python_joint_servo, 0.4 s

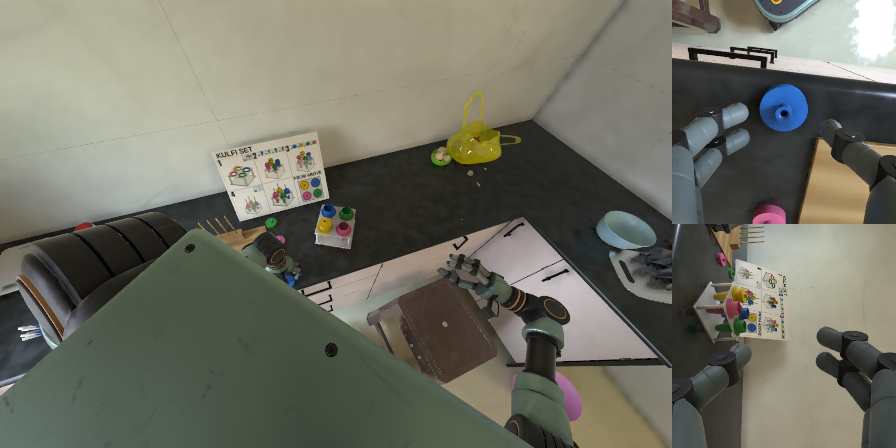R joints 14 12 65 101 -95 -101, 478 -102 251, 0 100 0, 0 0 100, 52, tips 0 -35 146, 12 34 147, -12 34 147. L joints -31 26 112 22 -79 -26, 251 338 53, 0 0 -100, -81 59 0, 57, tips 0 38 145, 12 -36 146, -12 -36 146. Torso joints 939. Base. Head 32 57. Camera 112 37 837, 46 29 -84, 53 -85 0
right.servo_j([0.242, 0.207, 1.132, 1.757, -1.657, -1.760])
right.gripper.move(0.052)
right.move_thumb(0.000, -0.035, 0.146)
right.move_index(0.012, 0.034, 0.147)
right.move_middle(-0.012, 0.034, 0.147)
left.servo_j([-0.540, 0.448, 1.952, 0.388, -1.378, -0.462])
left.gripper.move(0.057)
left.move_thumb(0.000, 0.038, 0.145)
left.move_index(0.012, -0.036, 0.146)
left.move_middle(-0.012, -0.036, 0.146)
torso.move(0.939)
base.move(0.000, 0.000, 0.000)
head.move(0.557, 0.995)

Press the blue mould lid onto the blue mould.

right.gripper.move(0.053)
right.move_thumb(0.000, -0.036, 0.146)
right.move_index(0.012, 0.035, 0.147)
right.move_middle(-0.012, 0.035, 0.147)
left.servo_j([-0.534, 0.425, 1.918, 0.373, -1.354, -0.483])
left.gripper.move(0.058)
left.move_thumb(0.000, 0.039, 0.145)
left.move_index(0.012, -0.037, 0.146)
left.move_middle(-0.012, -0.038, 0.146)
